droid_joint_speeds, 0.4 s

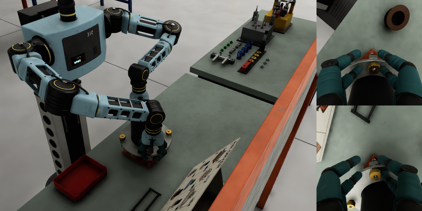R joints 89 20 -110 73 -81 70 21, 532 -86 108, -3 4 -100, -87 -50 1, 31, tips 18 -23 131, 19 23 131, -19 31 132, -19 -23 131. L joints 79 37 -102 123 -110 78 133, 348 74 108, 4 -3 -100, 71 70 0, 30, tips 19 23 131, 19 -23 131, -19 -22 131, -19 30 132. Torso joints 733. Base. Camera 971 -743 953, -43 67 -61, 83 56 3

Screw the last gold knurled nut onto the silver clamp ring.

[0.07, 0.28, -0.05, 0.41, -0.08, -0.05, 0.13, 0.72, 0.000, 0.000, 0.000, 0.000, 0.000, 0.000, 0.000, -0.002, -0.001, 0.000, 0.000, 0.000, 0.01, 0.21, 0.01, 0.00, 0.03, -0.04, -0.22, 0.73, 0.000, 0.000, 0.000, 0.000, 0.000, 0.000, 0.000, 0.000, 0.000, 0.000, -0.001, 0.000, 0.000, 0.000, 0.000, 0.000]
